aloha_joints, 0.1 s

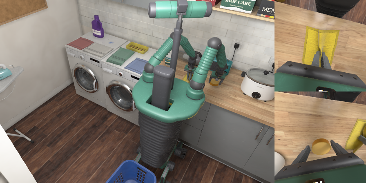R joints 9 16 -14 135 57 21 -90, 435 -281 994, 36 11 -93, -28 96 1, 84. L joints -26 40 8 103 -9 37 37, 439 -38 931, 1 0 -100, 4 100 0, 10. Torso joints 700. Base. Camera -1246 -437 2205, 65 38 -66, 51 -86 1
[-0.452, 0.697, 0.137, 1.794, -0.151, 0.653, 0.640, 0.09, 0.154, 0.282, -0.241, 2.354, 0.990, 0.360, -1.567, 0.76, 0.700, 0.000, 0.000, 0.000]

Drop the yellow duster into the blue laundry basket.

[-0.420, 0.609, 0.157, 1.808, -0.128, 0.726, 0.608, 0.04, 0.138, 0.270, -0.247, 2.357, 0.973, 0.360, -1.540, 0.83, 0.700, 0.000, 0.000, 0.000]
